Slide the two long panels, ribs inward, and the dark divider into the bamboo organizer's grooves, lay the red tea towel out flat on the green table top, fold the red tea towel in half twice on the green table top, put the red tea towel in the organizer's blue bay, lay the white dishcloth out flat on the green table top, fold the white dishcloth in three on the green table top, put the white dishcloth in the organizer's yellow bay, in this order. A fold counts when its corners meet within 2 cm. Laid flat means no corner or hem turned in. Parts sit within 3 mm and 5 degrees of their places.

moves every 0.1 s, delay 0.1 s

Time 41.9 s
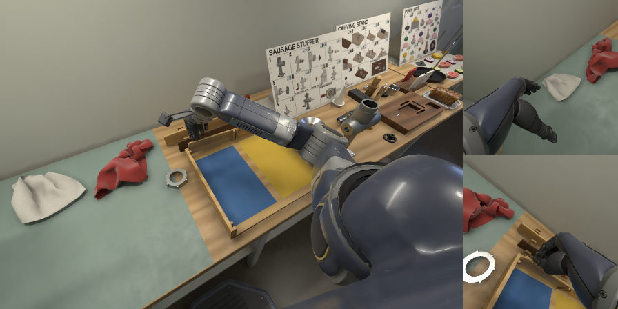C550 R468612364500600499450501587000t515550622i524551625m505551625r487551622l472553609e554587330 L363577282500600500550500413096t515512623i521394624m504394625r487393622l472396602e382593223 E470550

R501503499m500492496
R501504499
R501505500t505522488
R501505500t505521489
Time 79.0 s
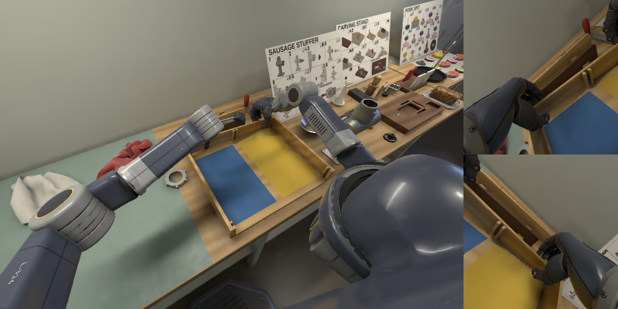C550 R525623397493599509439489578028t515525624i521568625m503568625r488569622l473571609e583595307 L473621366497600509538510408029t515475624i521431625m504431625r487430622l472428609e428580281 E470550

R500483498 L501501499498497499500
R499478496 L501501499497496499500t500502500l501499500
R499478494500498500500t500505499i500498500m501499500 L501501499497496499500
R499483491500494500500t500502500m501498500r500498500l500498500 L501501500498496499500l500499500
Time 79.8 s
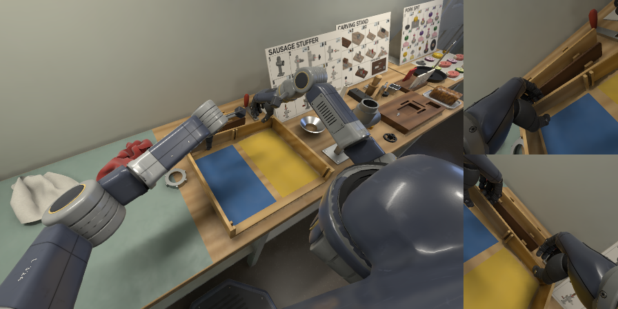C550 R523614389494600506424491565021t515530624i521565625m504566625r488566622l473568609e585591308 L474622367499600503546503411032t515477624i521430625m504430625r487429622l472427609e434579282 E470550

R496500480498485498500t500501500i500499500m500499500 L500502499
R495500480498485498500t500506499i500498500m500498500r500496500l500496500 L500501499500499500500
R495499480499485498500t499496502i500500501l500498500 L500500499499498500500
R496499480499485498500t500500501i500497500m500496500r500497500l500497500 L500501499
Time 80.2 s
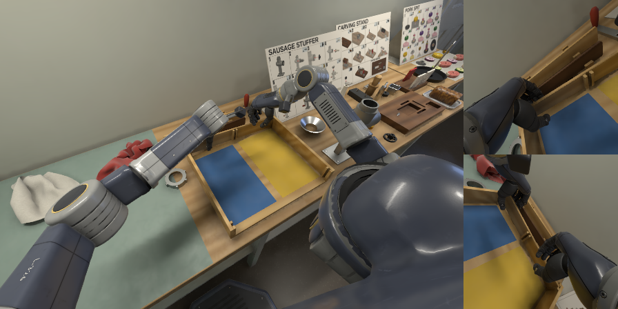C550 R521614381496600503411495546012t515535623i521562625m504564625r488561622l473563609e586590308 L474623367499600502548502412032t515477624i521430625m504430625r487429622l472427609e435579283 E470550

R496500480498485498500t500500501i500497500r500498500 L500501499499499499500
R496501480498485498500t500503500i500496500m500496500r500497500l500496500e501496503 L500502499499498499500
R494504480499485498500t500503500i500497500m500496500 L501502500
R493507480499485498500t500503500i500496500m500496500r500497500l500497500 L501503499500499500500
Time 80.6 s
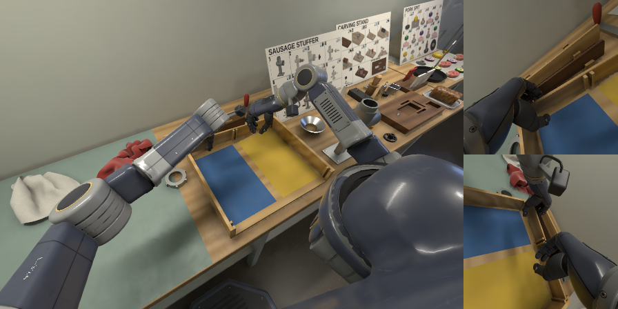C550 R520615372499600501403499524007t515536624i521558625m504559625r488558622l473559609e586589308 L474624367500600500550500413032t515477624i521430625m504430625r487429622l472427609e437578283 E470550

R490514478499485499500i500499500m500501500 L500506498
R489520477500485500500t501509497i500496498m500499499r500496500l500496500 L499509498
R489523478500485500500t500502500i500498500m500497500 L500509499
R490523481500486500500t499502501i500498501r500495500l500496500 L500509499
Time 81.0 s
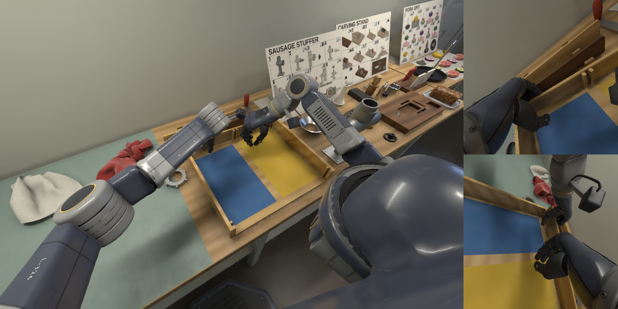C550 R515623363500600500400500501000t516542623i521554624m504557624r488554622l472556609e584594307 L475628367500600500550500413032t515477624i521430625m504430625r487429622l472427609e438580283 E470550

R492520486500490500500m500497501r500497500l500497500e496506498 L500509499
R495516491t500503500i500496500m500496500 L500507499
R498513495m500496500 L500505498
R499510497t501511496i499494498m500498499 L500504498
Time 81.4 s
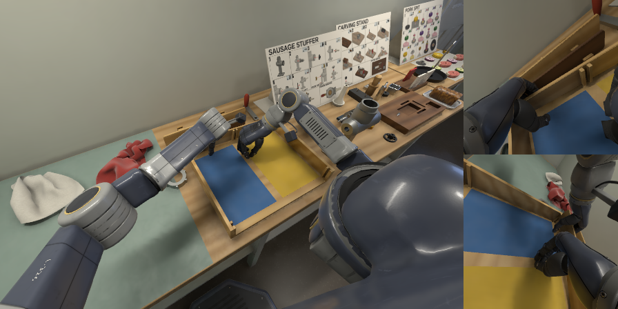C550 R513631359500600500400500492000t515542624i521553626m504552625r488551622l472553609e583598304 L475632367500600500550500413032t515477624i521430625m504430625r487429622l472427609e438581282 E470550

R500506498t503523490i499488494m500496497 L500503498
R500503498t504532484i498483492m500494496
L500500499
Rm501494497
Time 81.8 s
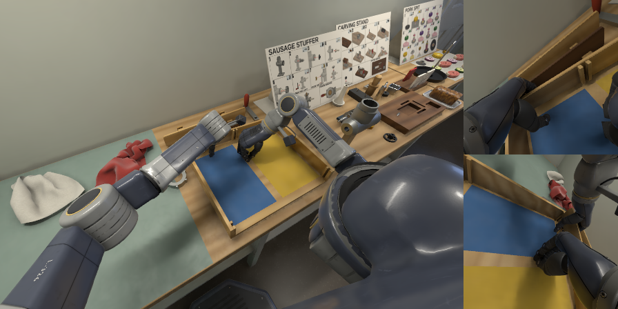C550 R513633359500600500400500492000t515557619i525546623m503551624r488551622l472553609e583599304 L475633368500600500550500413032t515477624i521430625m504430625r487429622l472427609e438582282 E470550

R500499499t503516490i495491495
Rt503511493
L499499498r500501500l500501500
R499500499i497490495 Lt500496500i500502500m500501500
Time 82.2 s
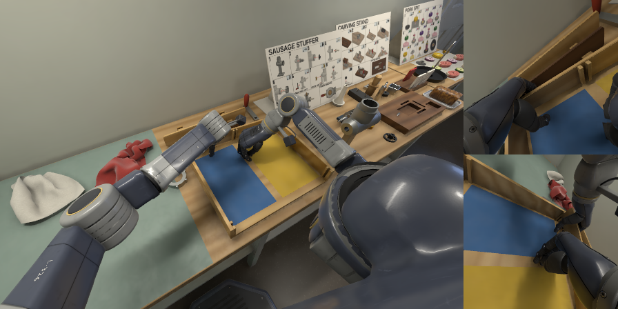C550 R513633359500600500400500492000t514562616i522546623m504550623r488551622l472553609e583599304 L475633368500600500550500413032t515477624i521430625m504430625r487429622l472427609e438582282 E470550

R499501499t504510494i498490495 Lt500498500i500503500m500503500r500504500l500503500
R499503498 Lt500496500i500504500m500504500l500504500
R500506498i497492496 Lt500496500i500502500m500501500r500505500l500506500
R500507499i498491496 Lt501486497i500507499m500503499r500504500l500505500
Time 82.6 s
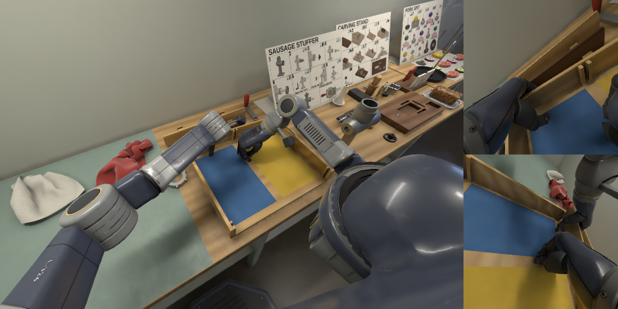C550 R513635359499600500400499492000t514562616i522545622m504550623r488551622l472553609e582600303 L475633367500600500550500413024t515473624i521434625m504433625r487434622l472432609e438582282 E470550

R501508499 Lt500497500i500504500m500505500r500506500l500506500
R501511499i497495497 Lt500499501i500504500r500505500l500505500
R502514499i497496498 Lt499502502i500503501m500504501r500506500l500506500
R502517499 Lt500498501i500504500m500505500r500505499l501505500
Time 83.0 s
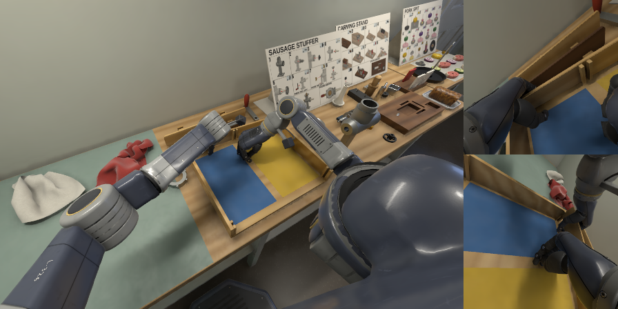C550 R512635360499600501400499492000t515562616i522542621m504548622r488551621l472553609e582600304 L475633368500600500550500413015t515468624i521439625m504438625r487440622l472439609e439582283 E470550

R503519500i498495498 Lt500496500i500505500m500505500r500506499l501506500
R503520501i498495498 Lt500495500i500505500m500506500r500506500l500506500
R503521501 Lt500495500i500505500m500505500l500501499
R504521502 Lt500495500i500505500m500506500r501503500l500499499
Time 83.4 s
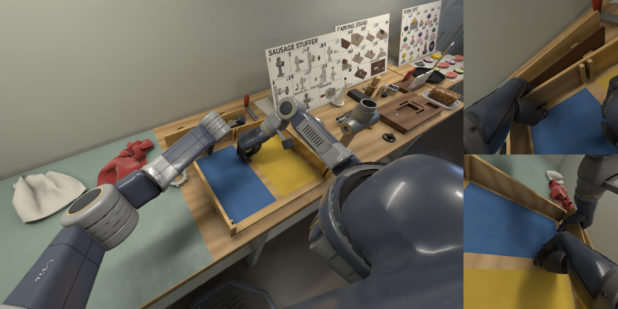C550 R512636360499600501400499492000t514562616i520541619m504547620r488549620l472553609e582601305 L475633369500600500550500413003t515463625i521445626m504445626r487447622l472443610e439582284 E470550

Lt500495500i500505500m500505500
Lt500496499i500502499m500501499r500503500l500501500
Lt501490496i499507497m500501498r500504500l500501500
Lt502481491i499513494m500504497r500503500
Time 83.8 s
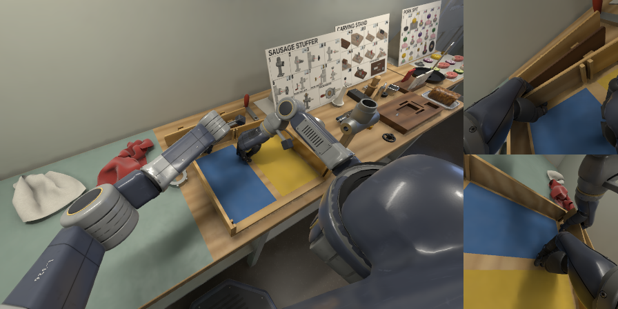C550 R512636360499600501400499492000t513562616i520540619m504546620r488549620l472553609e582601305 L475633369500600500550500413000t515456623i521447626m504448624r488451622l472442609e439582284 E470550

Lt504473485i498517492m500507496l501502499
hold
Lt504477488i498517492m501506497r500501500
Li500518492l500501500
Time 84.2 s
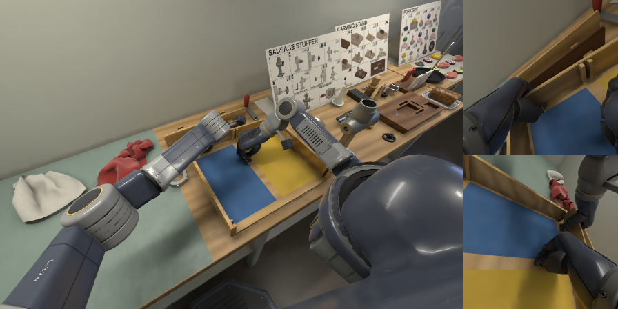C550 R512636360499600501400499492000t513562616i520540619m504546620r488549620l472553609e582601305 L475633369500600500550500413000t514452621i521447625m504450623r488452622l472442609e439582284 E470550

hold
Lr501505498
Li503520491r501504498
L501500502i503519492l501502499
